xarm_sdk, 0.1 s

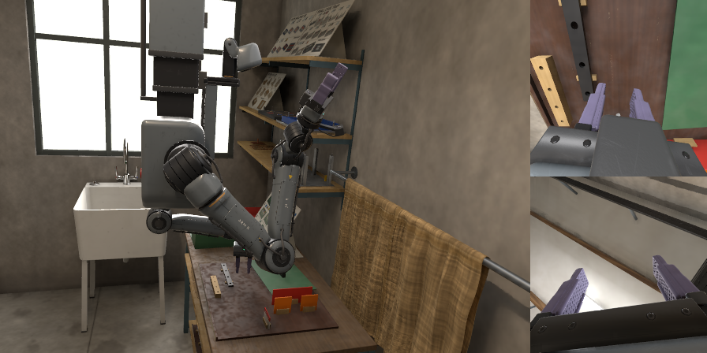R 395 -308 923, 26 -46 85, 53 80 27, 94. L 296 277 74, 0 0 -100, 99 -13 0, 38. Base. Camera 24 -1283 914, 20 95 -25, 98 -19 8
right.set_servo_cartesian([394.5, -307.7, 922.8, 17.6, 26.8, -25.4])
right.set_gripper_position(850)
left.set_servo_cartesian([295.8, 276.8, 73.8, -180.0, 0.1, 82.5])
left.set_gripper_position(343)
base.move(0.0, 0.0, 0.0)

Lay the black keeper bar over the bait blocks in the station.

left.set_servo_cartesian([295.7, 276.9, 73.7, -180.0, 0.0, 82.5])
base.move(0.0, 0.0, 2.2)
